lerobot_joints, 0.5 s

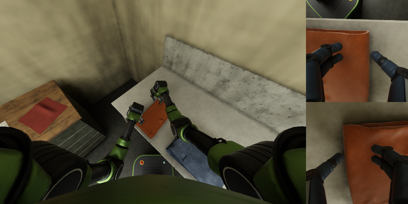R joints -17 29 64 18 -70 141, 634 -39 49, -12 -16 -98, -59 -78 20, 54, tips 0 -36 146, 12 35 147, -12 35 147. L joints -19 -3 107 -25 -89 -121, 441 120 47, -15 -14 -98, 72 66 -20, 54, tips 0 36 145, 12 -35 147, -12 -35 146. Torso joints 690. Base. Head 0 57. Camera 104 1 862, 54 0 -84, 0 -100 0
{"right_j1.pos": -16.8, "right_j2.pos": 29.3, "right_j3.pos": 63.7, "right_j4.pos": 17.5, "right_j5.pos": -70.0, "right_j6.pos": 141.3, "right_grip.pos": 43, "right_thumb_x.pos": 0.0, "right_thumb_y.pos": -36.2, "right_thumb_z.pos": 145.9, "right_index_x.pos": 11.5, "right_index_y.pos": 35.0, "right_index_z.pos": 146.7, "right_middle_x.pos": -11.5, "right_middle_y.pos": 35.3, "right_middle_z.pos": 147.1, "left_j1.pos": -19.1, "left_j2.pos": -3.0, "left_j3.pos": 106.9, "left_j4.pos": -24.8, "left_j5.pos": -89.2, "left_j6.pos": -121.2, "left_grip.pos": 43, "left_thumb_x.pos": 0.0, "left_thumb_y.pos": 36.1, "left_thumb_z.pos": 145.2, "left_index_x.pos": 11.5, "left_index_y.pos": -35.4, "left_index_z.pos": 146.6, "left_middle_x.pos": -11.5, "left_middle_y.pos": -34.6, "left_middle_z.pos": 146.1, "t1.pos": 690.1, "forward.pos": 0.0, "left.pos": 0.0, "turn_left.pos": 0.0, "pan.pos": 0.0, "tilt.pos": 57.4}

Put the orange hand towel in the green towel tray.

{"right_j1.pos": -16.8, "right_j2.pos": 29.6, "right_j3.pos": 60.6, "right_j4.pos": 17.5, "right_j5.pos": -67.4, "right_j6.pos": 140.5, "right_grip.pos": 43, "right_thumb_x.pos": 0.0, "right_thumb_y.pos": -36.5, "right_thumb_z.pos": 146.0, "right_index_x.pos": 11.5, "right_index_y.pos": 34.9, "right_index_z.pos": 146.7, "right_middle_x.pos": -11.5, "right_middle_y.pos": 35.1, "right_middle_z.pos": 147.2, "left_j1.pos": -19.3, "left_j2.pos": -3.3, "left_j3.pos": 104.5, "left_j4.pos": -25.0, "left_j5.pos": -87.1, "left_j6.pos": -119.9, "left_grip.pos": 43, "left_thumb_x.pos": 0.0, "left_thumb_y.pos": 35.8, "left_thumb_z.pos": 145.2, "left_index_x.pos": 11.5, "left_index_y.pos": -35.3, "left_index_z.pos": 146.6, "left_middle_x.pos": -11.5, "left_middle_y.pos": -35.0, "left_middle_z.pos": 146.2, "t1.pos": 690.1, "forward.pos": 0.1, "left.pos": 0.0, "turn_left.pos": 0.0, "pan.pos": 0.1, "tilt.pos": 57.3}
